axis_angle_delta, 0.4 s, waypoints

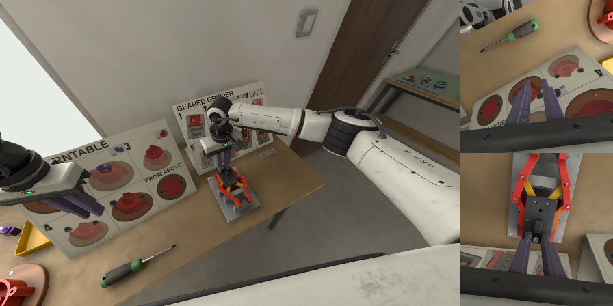R 506 -51 73, 0 0 -100, -30 95 0, 20. L 356 312 171, 0 0 -100, -3 100 0, 21. Base. Head -10 49. Camera 147 -14 568, 65 -12 -75, -17 -98 0

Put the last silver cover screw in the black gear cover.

right position: 0.3 -1.0 2.1; rotation: 0.48 -0.86 -0.15 0.1; gripper: 4.6
left position: 0.0 0.0 0.0
base: 0.0 0.0 0.0
